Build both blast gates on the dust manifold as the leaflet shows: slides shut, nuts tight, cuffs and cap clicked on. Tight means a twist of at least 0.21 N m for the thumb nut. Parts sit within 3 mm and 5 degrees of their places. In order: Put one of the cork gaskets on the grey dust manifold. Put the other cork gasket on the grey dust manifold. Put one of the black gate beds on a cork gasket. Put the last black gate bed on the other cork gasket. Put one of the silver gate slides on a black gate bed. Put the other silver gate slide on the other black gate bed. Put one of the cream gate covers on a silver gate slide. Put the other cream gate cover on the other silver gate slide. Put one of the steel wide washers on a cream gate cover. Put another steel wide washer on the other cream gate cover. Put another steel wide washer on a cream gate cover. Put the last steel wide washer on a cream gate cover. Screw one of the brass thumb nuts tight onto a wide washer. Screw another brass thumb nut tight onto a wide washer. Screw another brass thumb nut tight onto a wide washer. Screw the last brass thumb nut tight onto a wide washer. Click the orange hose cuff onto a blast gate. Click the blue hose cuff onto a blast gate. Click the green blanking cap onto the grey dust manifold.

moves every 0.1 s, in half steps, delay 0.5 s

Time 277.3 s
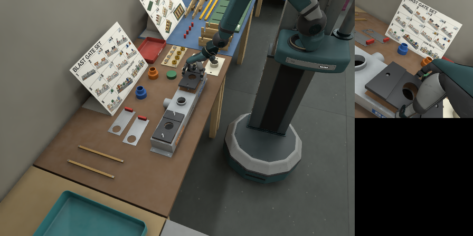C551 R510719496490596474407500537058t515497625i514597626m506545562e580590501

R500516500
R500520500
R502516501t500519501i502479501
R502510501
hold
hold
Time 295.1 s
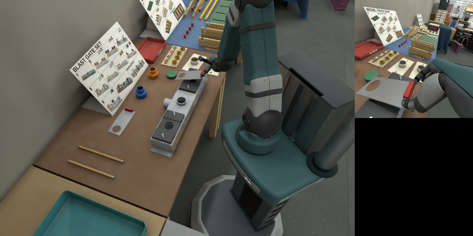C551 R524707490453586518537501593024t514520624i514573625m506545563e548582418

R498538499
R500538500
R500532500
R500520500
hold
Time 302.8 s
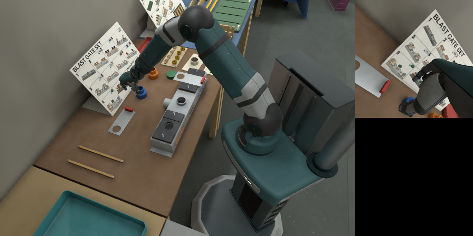C551 R431714462506599512410500544039t515510624i515583625m506543574e505598410

R501510498
hold
R500500500
R500502500
R498516499
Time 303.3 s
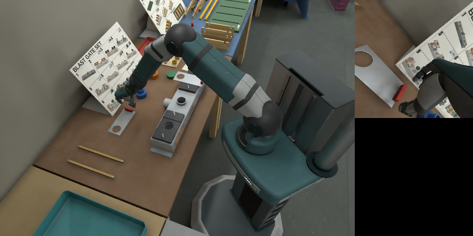C551 R427730461507599514408501539039t515510624i515583625m506543574e498610413

R498532499
R500538500
R500534500
R500522500
hold
hold
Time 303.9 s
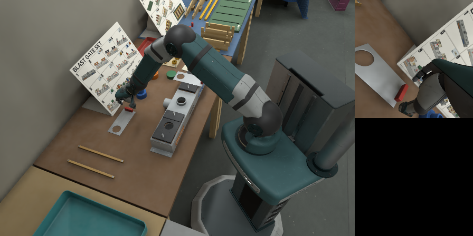C551 R427733460506599514408500539039t515510624i515583625m506543574e496612413

Rt500505500i500495500
hold
Ri500495500
Rt500504500i500495500
Ri500495500
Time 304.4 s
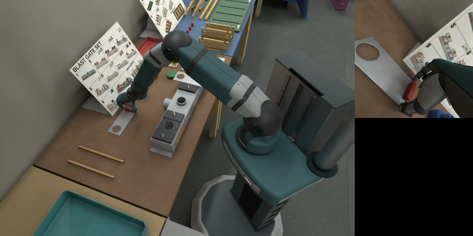C551 R427739461507599514408500540039t515510624i515583625m506543574e495616414

Rt500504500i500495500
Rt500504500i500495500
Rt500504500i500499500
Rt500505499i500494499
Rt501514498i501485497m500500497
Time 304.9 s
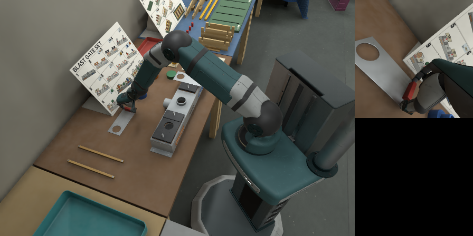C551 R427739461506599514408500539030t515515624i515577626m506543574e495616414

Rt502522495i503476494
Rt502524494i503475493m500500497
Rt502526493i503474492m500500497
Rm500500497
Rm500500497
Rm500500497
hold
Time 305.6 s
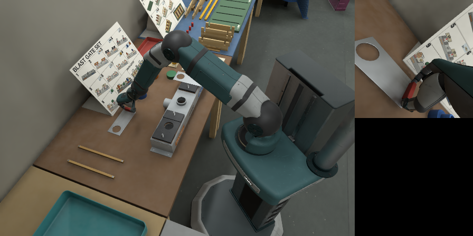C551 R427739461506599514408500540024t515519624i515572625m506543571e495616414

R500498500501498498500t501523494i504477493m500500497
R494500501508488496500t501520496i504480495m500500497
R489500501515478494500t500517497i503483496
R484500500521472494500t500515497i502485496m500501498
R481500497525468495500t500514498i501486497
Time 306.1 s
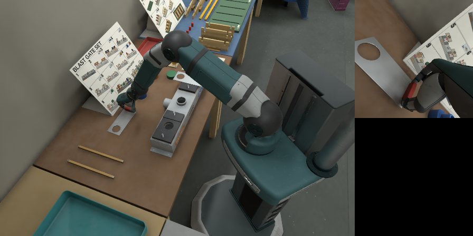C551 R427739460507599514408500539023t515519624i514572625m507543567e495616414

R481502495529464496500t500513498i501487498m500501499
R482502493532464496500t500512498i502488498
R484502492533464498500
R485504490534468500500t500511498
R486504491531472503500
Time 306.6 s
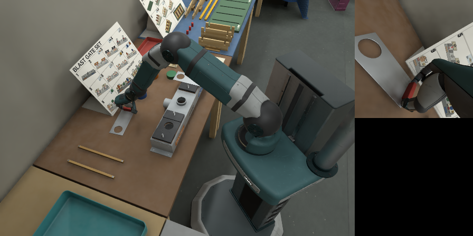C551 R424739461507595530402500521025t515518624i515572625m507544563e494617414

R487502494529476503500i501489498
R488502495525482505500
R491502495519486503500
R497502497506496499500t500511499
R503500500494504501500
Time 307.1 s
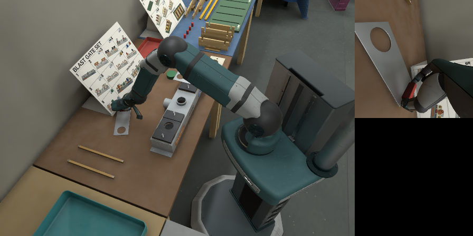C551 R420739460496584554400500493025t515518624i515572626m507545563e492619412

R504498501493506499500
hold
hold
hold
Rt501517497i502483496m500500501
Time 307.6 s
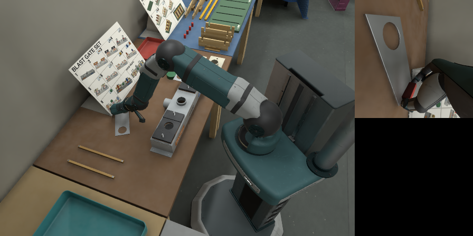C551 R417739460489576564402500483025t515518625i515572626m507545563e490621411

Rt502526493i503475492
Ri504474492
Rt502527493i504474492
Rm500500499
Ri502473492
R500498500
R500480500
R500458500500500500500
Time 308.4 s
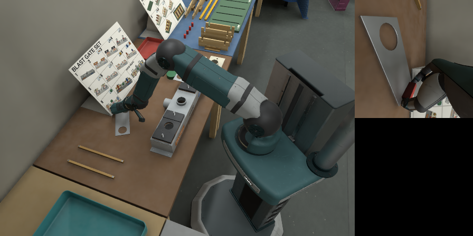C551 R418739460490577563401500484024t515519624i516572626m506545564e490621411

R500440497
R504438493494502501500
R509448476484508497500
R519462459473514495500
R526470441464520493500
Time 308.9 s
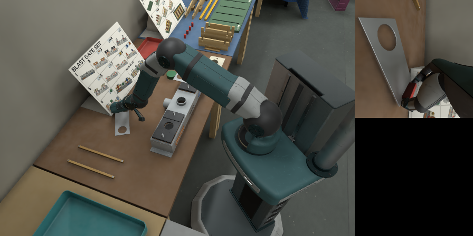C551 R418735460490577563401500484024t515519625i514572626m507545563e491617410

R529472428458526491500
R533474420455530488500
R534476416455534486500
R535476414456536484500
R533476413457538483500
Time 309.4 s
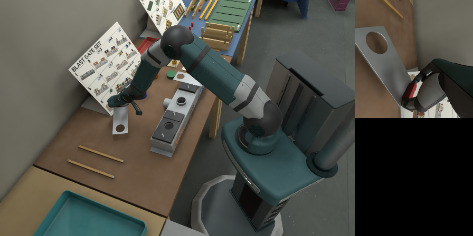C551 R421723451497587550400500493024t515519625i514572626m507545563e497604405

R535478412460540479500
R536478410464540478500
R536478407466542475500
R537478406471542473500
R538478401473544470500
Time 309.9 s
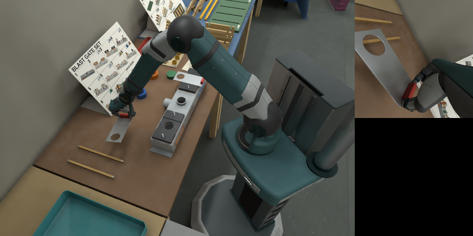C551 R431717428517598511403514521024t514519625i514572626m507545563e502593396

R539478400477544468500
R541478398483544465500
R542478397488542464500
R543476392494542461500
R544476391501542459500
